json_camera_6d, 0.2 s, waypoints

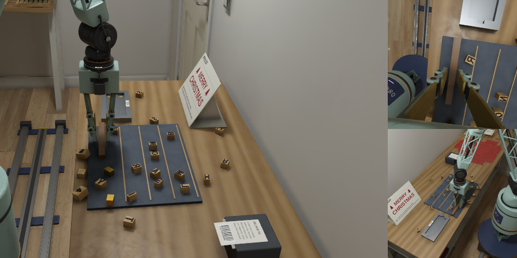R -306 13 1468, -8 86 51, 98 -3 20, 31. Base. Camera 820, 7 -86 -51
{"arm": {"position": [-0.306, 0.013, 1.468], "rotation": [-0.182, -0.511, 0.840, 0.980, -0.029, 0.195], "gripper": 0.031}, "base": [0.000, 0.000, 0.000]}

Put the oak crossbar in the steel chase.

{"arm": {"position": [-0.306, 0.018, 1.471], "rotation": [-0.181, -0.510, 0.841, 0.981, -0.031, 0.192], "gripper": 0.031}, "base": [0.000, 0.000, 0.000]}
